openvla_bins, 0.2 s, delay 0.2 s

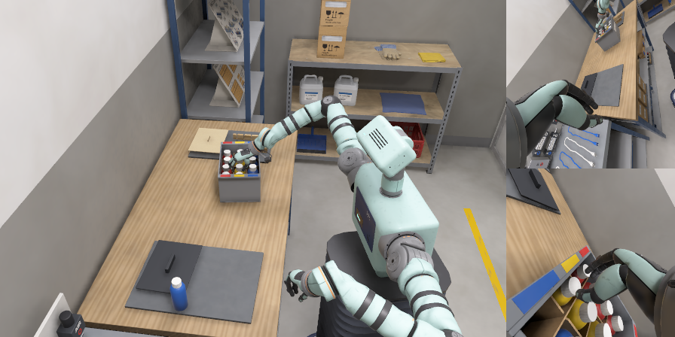R -65 4 1907, -20 71 68, -97 -3 -25, 32, tips 12 17 105, 18 62 106, 3 62 106. L 120 337 1162, -4 78 62, 60 52 -61, 12, tips 12 -27 105, 17 -52 105, 4 -51 106. Base. Camera 1307, -1 -80 -60

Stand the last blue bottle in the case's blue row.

128 121 122 128 128 128 104 128 128 128 128 128 128 128 128 128 128 128 128 128 128 128 37 128 128 128 128 128 128 128 128 128 128 128 128
